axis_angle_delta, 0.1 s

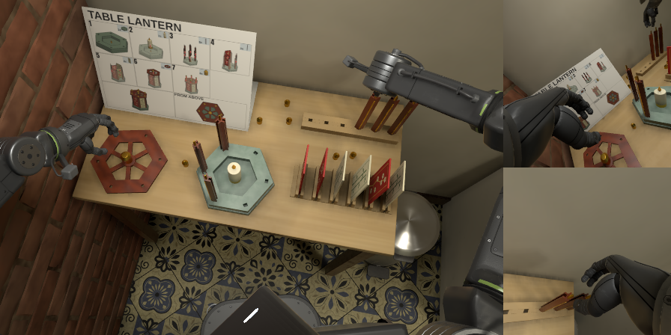R 617 -320 242, 0 0 -100, 67 -74 0, 30, tips 13 18 105, 20 61 105, 5 61 105, -9 33 55, -18 33 50. L 532 298 260, 3 -27 -96, -88 45 -15, 30, tips 12 -18 105, 20 -60 105, 6 -61 105, -8 -34 55, -18 -33 50. Base. Camera 151 25 1063, 34 -3 -94, -9 -100 0

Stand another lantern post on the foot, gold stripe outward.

right position: 0.2 -0.1 -0.9; gripper: 3.0; thumb: 0.0 0.0 0.1; index: 0.0 0.1 0.0; middle: 0.0 -0.1 0.0; ring: 0.0 0.0 0.0; little: 0.0 0.0 0.1
left position: 0.0 0.0 0.0; gripper: 2.9; thumb: 0.0 0.0 0.0; ring: 0.0 0.0 0.0; little: 0.0 0.0 0.0
